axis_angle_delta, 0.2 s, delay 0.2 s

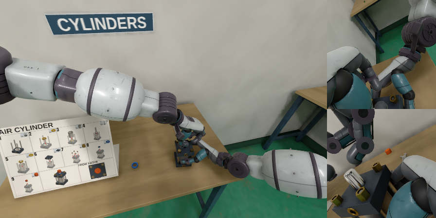R 574 -143 897, 1 91 -42, 100 -1 2, 49, tips 24 20 153, 30 89 155, 7 91 153. L 555 -162 1003, -1 0 -100, -36 93 1, 11, tips 24 -36 133, 26 -81 136, 9 -54 93. Base. Camera 169 -8 1507, 79 -7 -61, -9 -100 0

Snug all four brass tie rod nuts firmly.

right position: -0.1 0.0 -0.8; rotation: -0.20 0.97 0.13 1.4; gripper: 3.4; thumb: -0.1 2.7 -0.5; index: 0.0 -1.4 -0.3; middle: -0.2 -0.8 -0.1
left position: 1.5 1.4 -0.1; rotation: -0.01 -0.02 1.00 17.8; gripper: 1.1; thumb: 0.0 0.0 0.0; index: 0.0 0.0 0.0; middle: 0.0 0.0 0.0
base: 0.0 0.0 0.0
